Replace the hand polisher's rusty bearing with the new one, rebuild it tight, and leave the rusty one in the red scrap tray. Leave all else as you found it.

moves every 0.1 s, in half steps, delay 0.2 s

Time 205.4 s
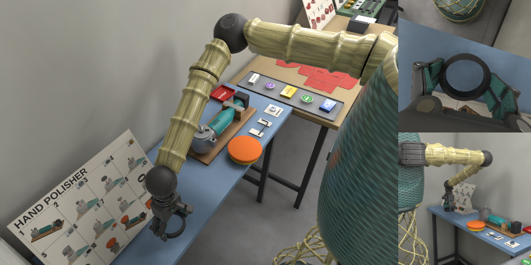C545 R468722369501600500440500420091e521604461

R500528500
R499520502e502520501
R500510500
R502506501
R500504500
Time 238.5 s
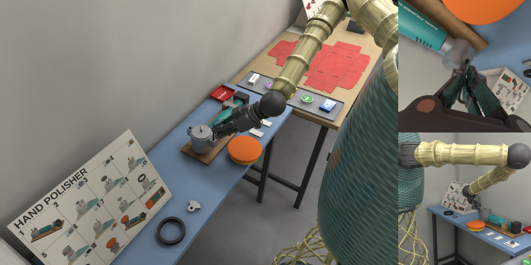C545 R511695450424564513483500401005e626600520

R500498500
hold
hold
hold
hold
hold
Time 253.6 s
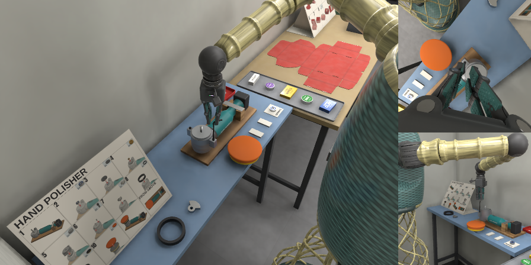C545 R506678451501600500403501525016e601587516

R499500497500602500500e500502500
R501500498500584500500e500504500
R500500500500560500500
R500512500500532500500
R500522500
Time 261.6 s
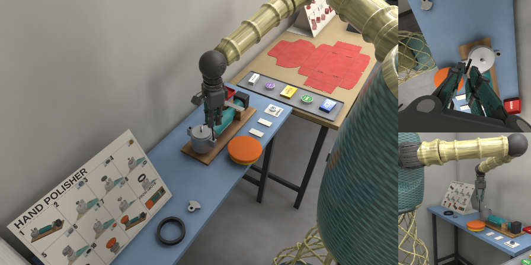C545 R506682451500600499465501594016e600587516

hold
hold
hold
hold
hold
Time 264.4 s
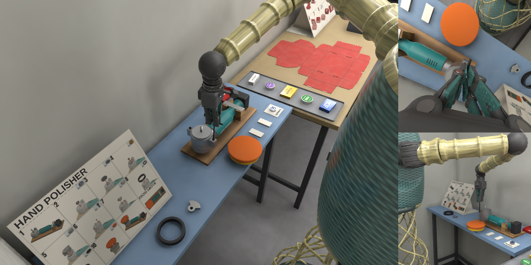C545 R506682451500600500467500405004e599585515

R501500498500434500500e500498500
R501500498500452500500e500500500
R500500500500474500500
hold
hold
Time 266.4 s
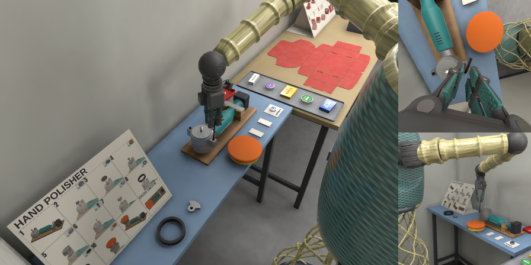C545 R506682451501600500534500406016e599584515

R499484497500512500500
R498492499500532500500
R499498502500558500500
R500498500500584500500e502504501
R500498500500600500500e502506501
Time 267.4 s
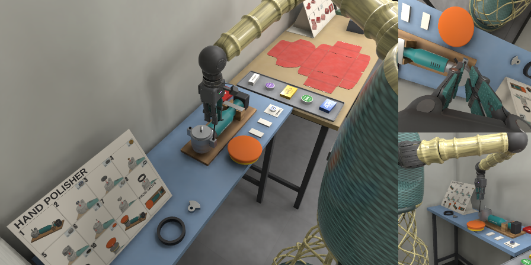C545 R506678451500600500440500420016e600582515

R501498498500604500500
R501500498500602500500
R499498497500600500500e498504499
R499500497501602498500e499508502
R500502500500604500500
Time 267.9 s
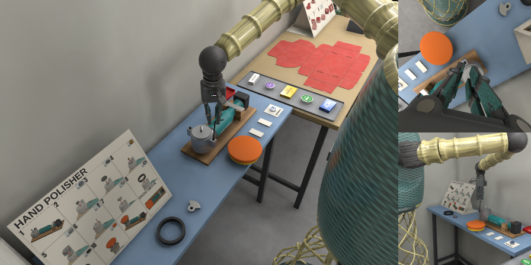C545 R506678451500600500400500503016e600582515

R500500500500606500500
R502500501500598500500
R500500500500576500500e502504501
R500504500500550500500e500508500
R500514500500524500500e498510499
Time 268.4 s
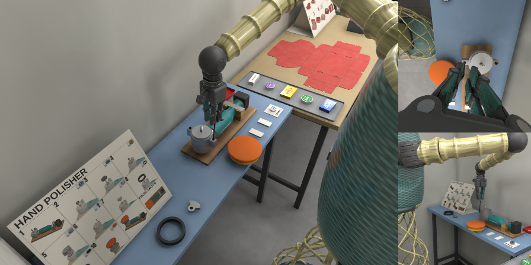C545 R506678451500600500445500583016e600582515

R498520499
R498518499
R498512499500500500500
R501508498
hold
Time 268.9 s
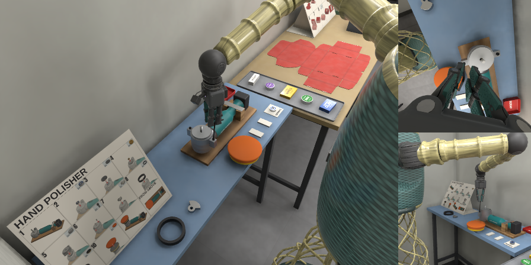C545 R505681451500600500465500594016e599584515

hold
R501498498500500500484
hold
hold
hold
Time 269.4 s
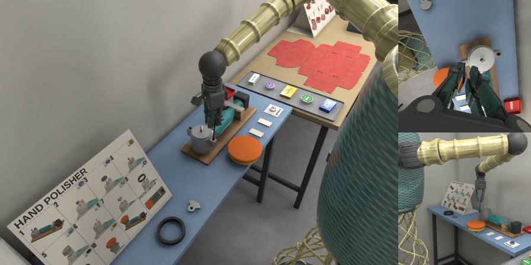C545 R506682451500600500466500594015e599585515

hold
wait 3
R500500500500494500500
R500500500500478500500
R500500500500456500500
R498500499500436500500
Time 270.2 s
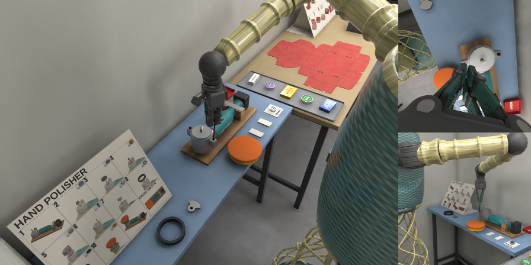C545 R506682451500600500464500593004e599585515

R498500499500422500500e496502499
R501500498502418501500e498504499
R501502498500416500500
R500502500500416500500
R500502500500416500500
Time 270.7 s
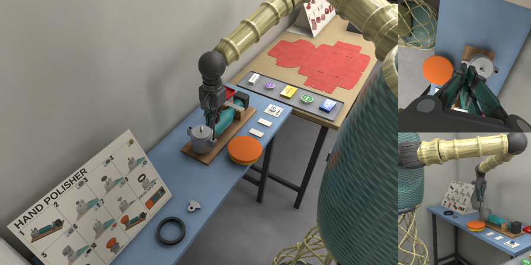C545 R505682451500600500418500557004e599584515

R500502500500416500500e500500500
R500500500500418500500e500502500
R502500501500418500500
R502502501500416500500
R500502500502416501500e496500499
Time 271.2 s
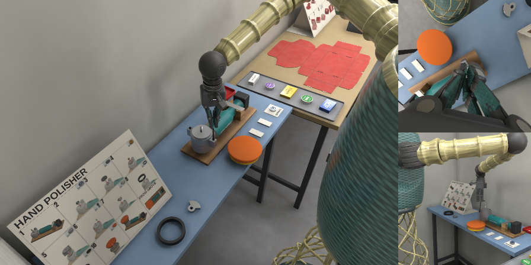C545 R505682451500600499402500482004e599584515

R498502499502416501500e497502501
R498502499500416500500e496500499
R498502499500416500500e496498499
R500502500500416500500e498500499
R500502500500416500500e498500499
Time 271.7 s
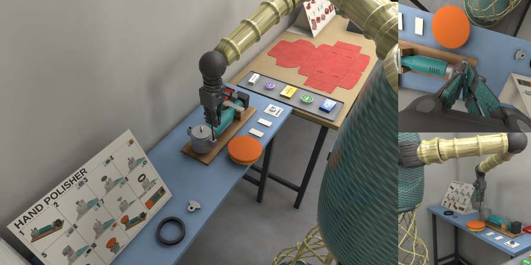C545 R506682451500600499443500418004e599583515

R500502500500418500500e498500499
R500502500500424500500e498498499
R500502500500438500500e498498499
R501502498502458501500e498500499
R501502498503480499500
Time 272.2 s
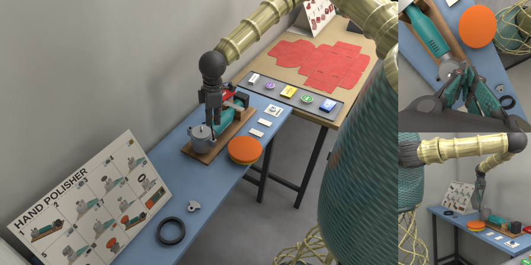C545 R505682451500600499516499401004e599582515

R500502500
hold
hold
R502502501500502500514
R500502500500502500510
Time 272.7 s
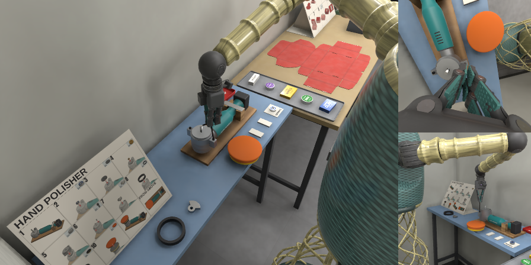C545 R505682451500600500535500406004e598582515

R500502500
hold
hold
hold
R501496498
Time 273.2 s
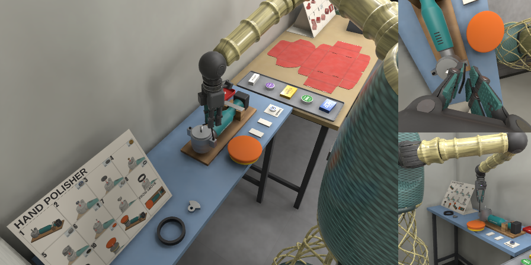C545 R506683451500600500535500406016e598583515

R500488500
R500480500
R501478498
R501482498500508500500
R498490499500528500500
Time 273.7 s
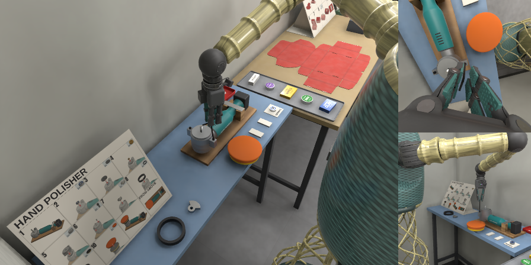C545 R506680451500600500534500406016e599581515

R498496499500552500500
R500500500501580498500e498502499
R501500498501598498500e500504500
R499500497500604500500e500502500
R499500497500604500500
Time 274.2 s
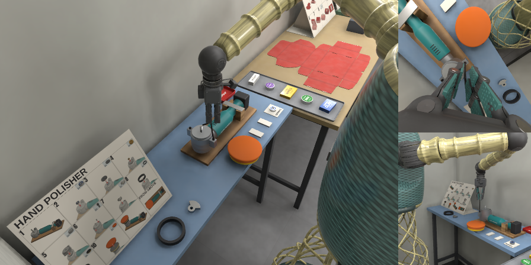C545 R506678451500600500497500400016e599580515

R501500498500604500500
R500500500500604500500e502502501
R500498500500606500500e502506501
R500498500500606500500e500504500
R500500500500604500500
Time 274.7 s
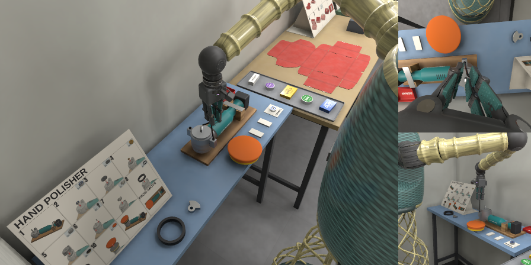C545 R505678451500600500416500446016e599580515

R501500498500604500500
R501500498501604498500e500502500
R501498498501604498500e500504500
R500500500500604500500e502502501
R500498500500598500500e502498501
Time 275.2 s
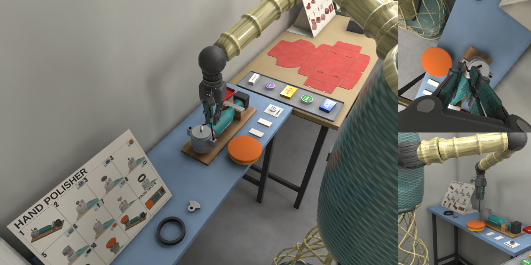C545 R506678451501600500413501549016e599580515

R500500500500578500500
R498504499502552501500
R498514499502524501500
R500522500500506500500
R502522501
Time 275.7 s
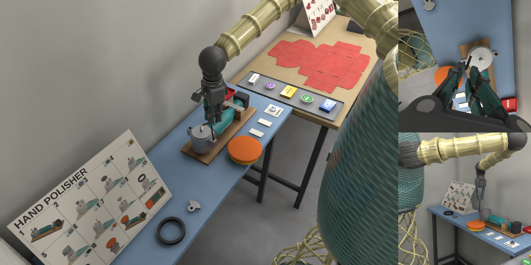C545 R505679451500600500465500594016e599580514

R502514501
R501506498
hold
hold
R500500500500500500484
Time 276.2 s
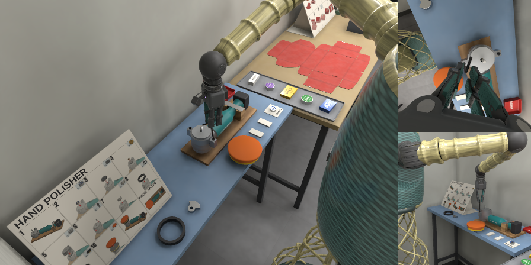C545 R506683451500600500465500594016e598582515

hold
hold
hold
hold
hold
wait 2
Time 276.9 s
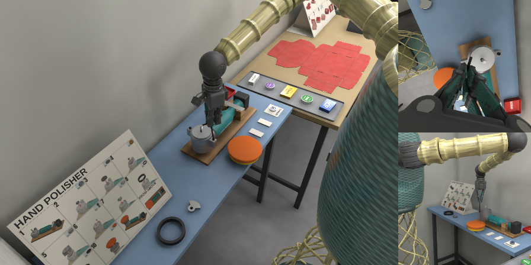C545 R506683451500600500465500594004e598582515

R500498500500494500500
R498498499500478500500
R499498497500458500500e500504500
R499498497500436500500e498504499
R501498498500422500500e500500500
R501498498500416500500e500498500
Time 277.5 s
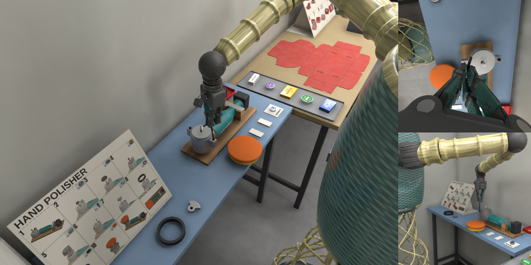C545 R506683451501600500445501584004e598582515

R501500498500416500500
R500500500500416500500
R500500500500416500500
R500500500500418500500e500502500
R501500498500418500500e501504503
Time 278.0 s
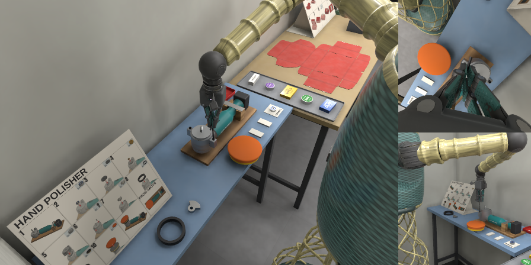C545 R506682451500600500402500521004e598581514

R500500500500416500500e498500499
R500500500500416500500e498496499
R501500498500416500500e498498499
R501500498500416500500e498498499
R501500498501416498500e498500499
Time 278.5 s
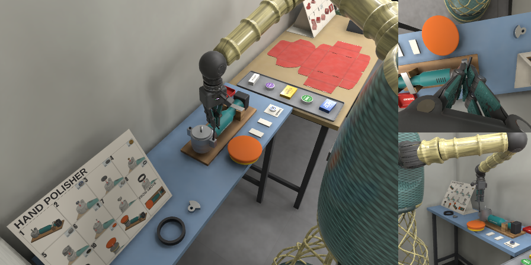C545 R506682451500600500416500446004e598581515

R503500499501416498500
R501500498500416500500
R501500498500418500500
R501500498501418498500e498502499
R500500500499422497500
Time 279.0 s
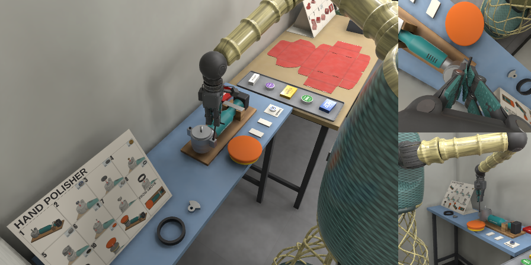C545 R506682451500600500479500402004e598580514

R500500500499438497500
R500500500500460500500
R501500498502480501500
R500500500
R500500500
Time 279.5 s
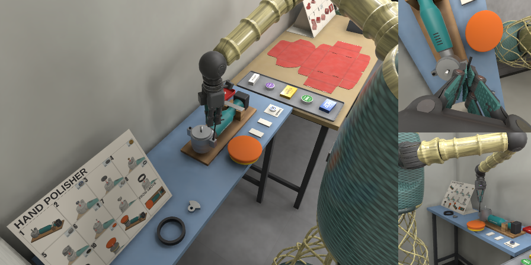C545 R506682451500600500534500406004e598580514

hold
R500500500500500500514
R500500500500500500510
hold
hold
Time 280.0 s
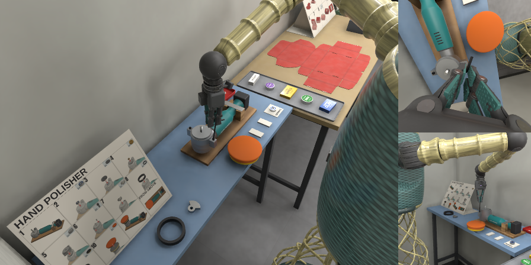C545 R506683451500600500535500406017e598580514

hold
hold
R500496500
R500488500
R500480500
R500478500
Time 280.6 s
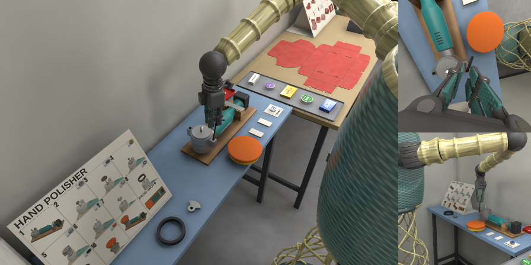C545 R506682451500600500535500406016e598580514

R501482498500508500500
R501492498501528498500
R498498499501554498500
R498500499500580500500e499504502
R499498497500598500500e503506503
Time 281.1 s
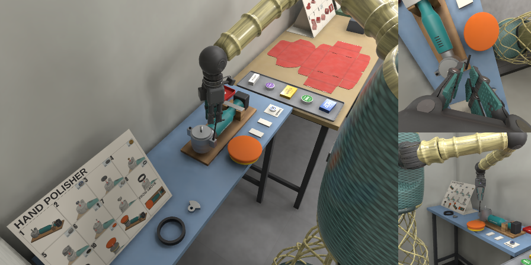C545 R506678451500600500521500402016e599578514

R501500498500604500500e502502501
R500500500500604500500
R498498499500602500500
R499498497500602500500e498502499
R499500497500602500500e499504502
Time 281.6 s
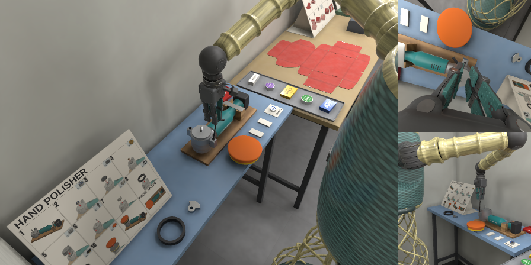C545 R506678451500600500435500424016e599578514

R500500500500604500500e500502500
R500500500500604500500e498500499
R501500498500604500500
R501500498500604500500
R501502498500604500500e500502500
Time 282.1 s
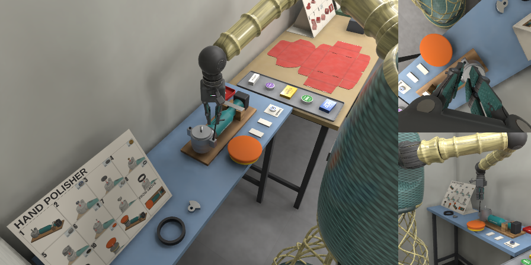C545 R506678451500600500400500500016e599578514

R500498500500606500500e501502498
R500498500500600500500
R500498500500578500500
R500502500500554500500e498504499
R501514498501526498500e495512503
